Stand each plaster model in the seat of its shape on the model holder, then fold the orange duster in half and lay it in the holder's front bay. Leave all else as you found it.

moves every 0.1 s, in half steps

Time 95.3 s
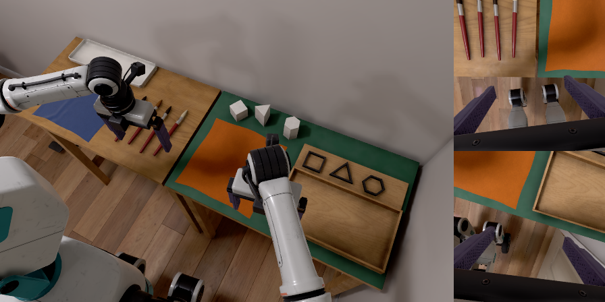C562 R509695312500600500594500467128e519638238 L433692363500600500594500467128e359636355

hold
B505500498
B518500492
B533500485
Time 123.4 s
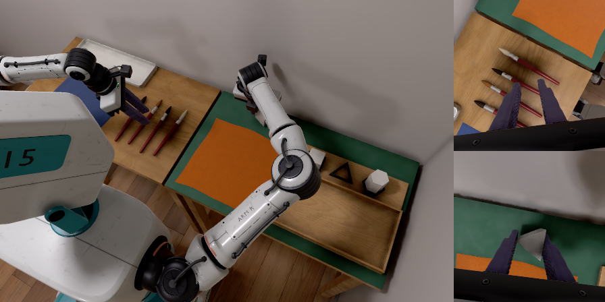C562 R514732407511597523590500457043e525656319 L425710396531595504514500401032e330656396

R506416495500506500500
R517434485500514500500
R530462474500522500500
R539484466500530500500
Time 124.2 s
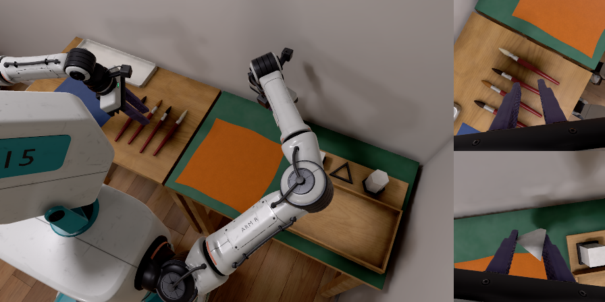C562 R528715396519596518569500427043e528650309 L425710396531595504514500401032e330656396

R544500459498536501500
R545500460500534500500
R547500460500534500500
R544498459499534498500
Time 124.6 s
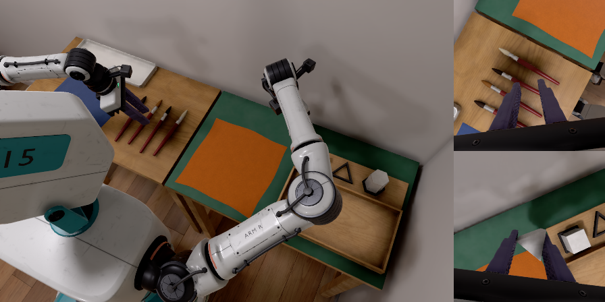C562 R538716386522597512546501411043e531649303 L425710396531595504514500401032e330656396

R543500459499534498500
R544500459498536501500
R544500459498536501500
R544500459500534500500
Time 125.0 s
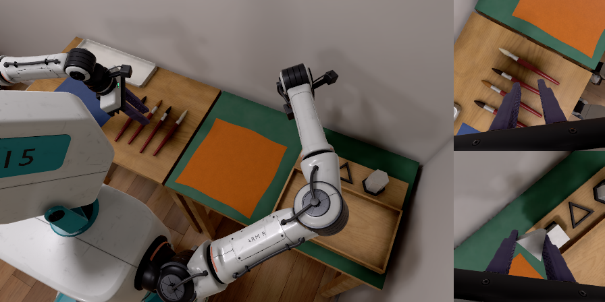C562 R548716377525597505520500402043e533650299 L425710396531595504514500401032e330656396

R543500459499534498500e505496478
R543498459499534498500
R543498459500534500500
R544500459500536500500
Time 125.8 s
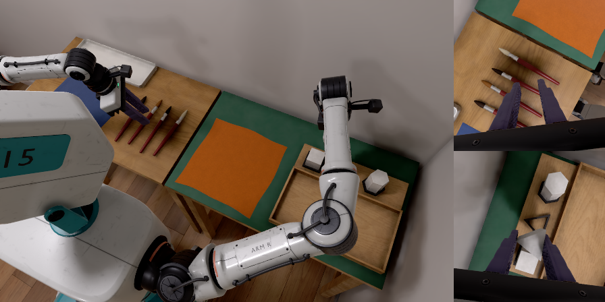C562 R566716360524597492470500405043e536652291 L425710396531595504514500401032e330656396

R534514468500526500500
R523536478500518500500
R513538489499510498500
R505520496
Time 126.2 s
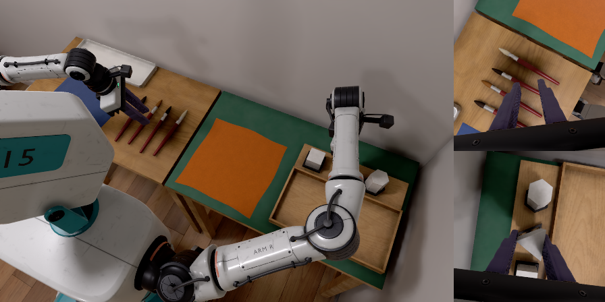C562 R573722354523597488453500412043e537655289 L425710396531595504514500401032e330656396

hold
hold
hold
R498510501501500493500
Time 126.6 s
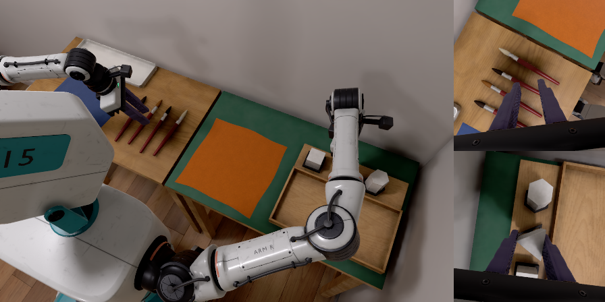C562 R573722353523596488453500412043e537655289 L425710396531595504514500401032e330656396

R498520501500500487500
R497520499500498487500
R497514499500498491500e505512491
R498510501500500496500e505516496
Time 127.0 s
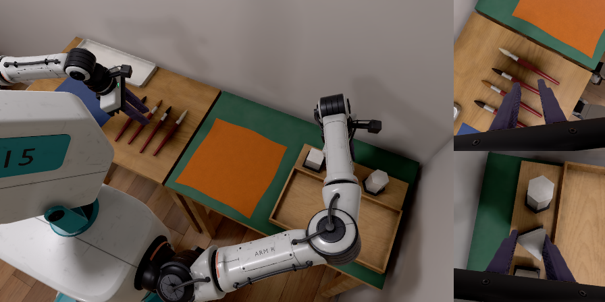C562 R572726353532594488454505411043e538656287 L425710396531595504514500401032e330656396

R500508500e504512498
R497504499
R496502500
R498504501501500506500
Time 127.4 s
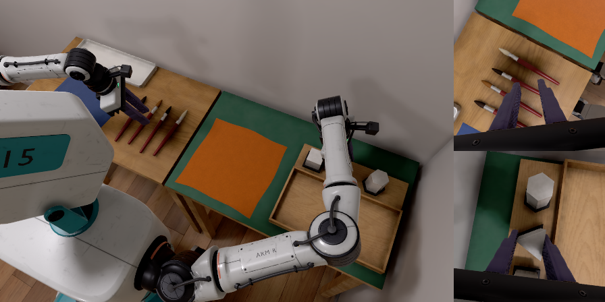C562 R572727353532594488454505412043e539658287 L425710396531595504514500401032e330656396

R503508501501500515500
R504510500501500515500
R503512501500500509500
hold
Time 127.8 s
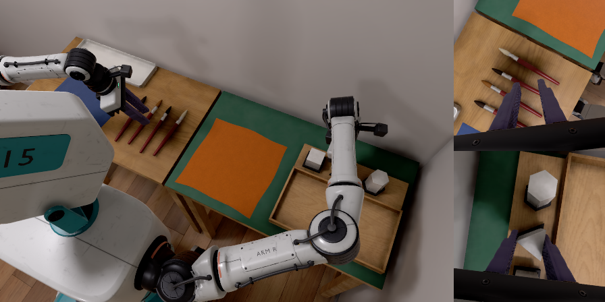C562 R572729353524596488453501412043e539660289 L425710396531595504514500401032e330656396

R500502500
hold
hold
R502500499498500501515
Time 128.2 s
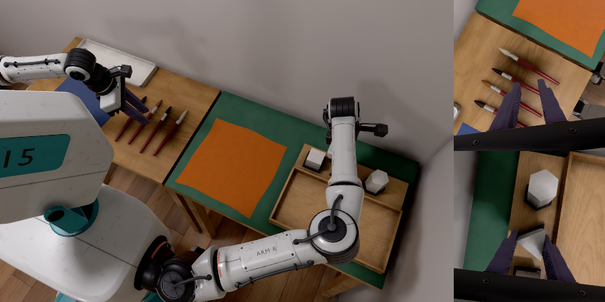C562 R572730353523597488453500412043e539660289 L425710396531595504514500401032e330656396

hold
R500500500500500500500
hold
hold
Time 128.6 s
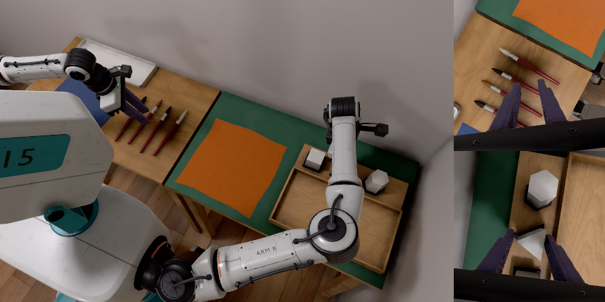C562 R573730353523597488453500412058e539660289 L425710396531595504514500401032e330656396

hold
R498478501 L519502493501508497500
R497438499 L550508480501522493500
R482426500500500500497 L570510471499532489500
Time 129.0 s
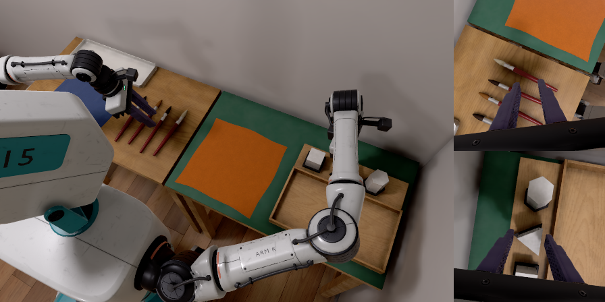C562 R572723353523597488453500412058e538658289 L430711394533594502506500400032e333657398

R456446501501502502500 L576510468499536489500e552508515
R429472501501502502492 L576510470499536489500e555508513
R411492499502502504500 L578510469498534487500e555514513
R402500500501502506495 L576510468498534487500
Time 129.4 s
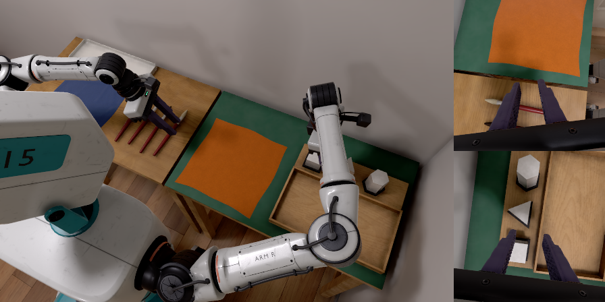C562 R558716353522597489452501412050e538655286 L447713387540591491478500402032e346659401

R400502499 L575510466497534488500
R400502499500502504496e495486503 L570516471497532488500
R398502500503502505500e494484505 L560524473497528490500
R398502500503502505495e494488514 L546538480497520493500
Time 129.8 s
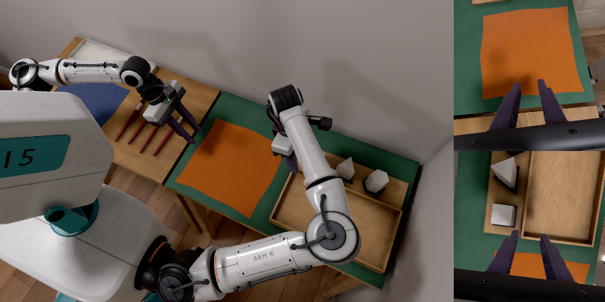C562 R533716353519598490451501413036e537652286 L464718380543587477453500412032e359665403

R399504502503502505500e492488520 L526560490497512495500
R405510501501502506496e491488522 L509558496
R418516500501502506500 L501528497
R440536500
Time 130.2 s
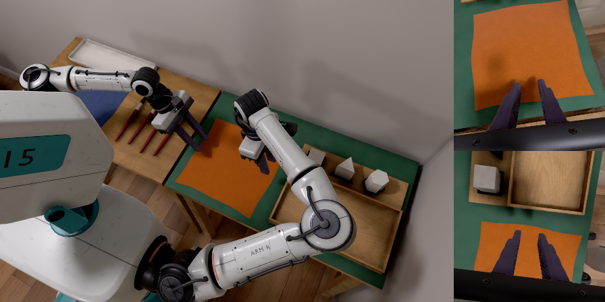C562 R513719353516598491450500413032e535650291 L466727379543587475450500413032e362672403

R470560501
R489556501 L501500502
R497526499
hold
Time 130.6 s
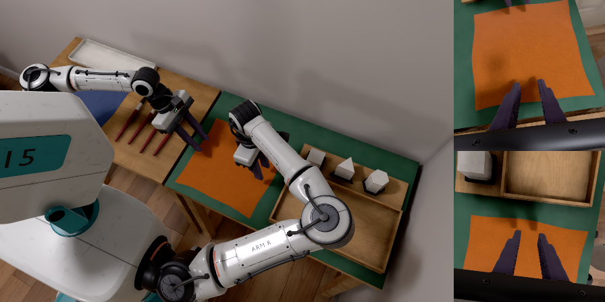C562 R511728353515598491450500413032e536653294 L466727379543587475450500413032e362672403

R500500500
hold
R500516500 L500516500
R499544498 L500544500500502500500
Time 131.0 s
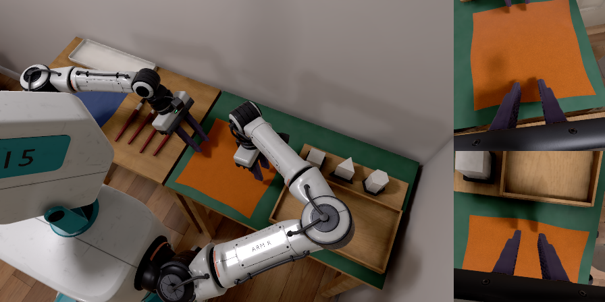C562 R511731353515598491450500413032e536653294 L466730379543587475450500413032e362672403

R499556498 L500556500
R500544500 L500544500
R500524500e501502502 L500524500
L500510500
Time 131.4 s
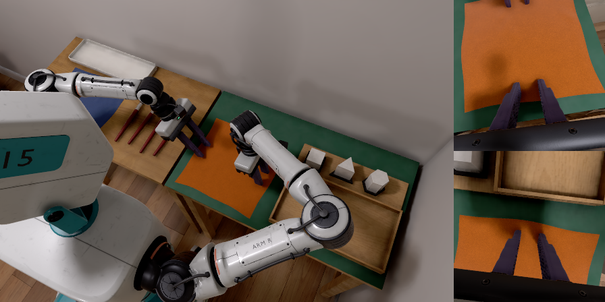C562 R511738353515598491450500413032e536656295 L466737379544586475449500414032e362677404

R500508500
R500508500501500502496 L500510500501500502496
hold
hold
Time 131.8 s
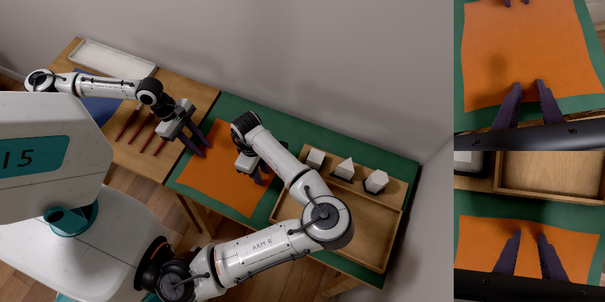C562 R511738353515599492450500413032e537656294 L466737379544586475449500414029e362677404

L501510502498500501496
R500508500500500500496
L501510502501500502496
R501508502500500500496
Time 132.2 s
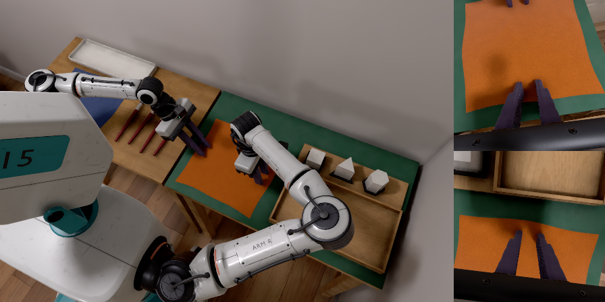C562 R511738353515599492450500413025e537656294 L466737379544586475449500414023e362677404

L500510500501500502496
R501508502500502500496
L498510501499500503496
R502508499500500500496
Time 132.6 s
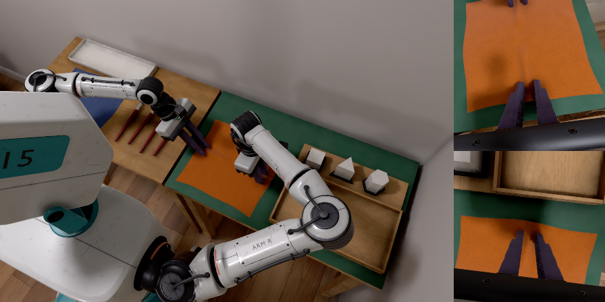C562 R511738353515599492449500414019e537656295 L466737379543586475449500414018e362677404

L498510501500500500496
R503508501500500500496
L498510501499500503496
R503508501499500498496
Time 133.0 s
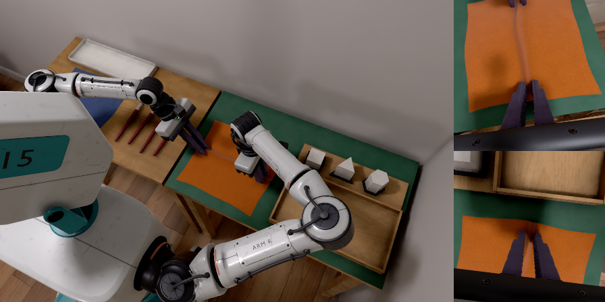C562 R511738353515599492449500414014e537656294 L466737379544586474449500414012e362678404

L498510501501500502497
R502508499500500500497
L500510500499500503497
R503508501500500500497 Le506496499
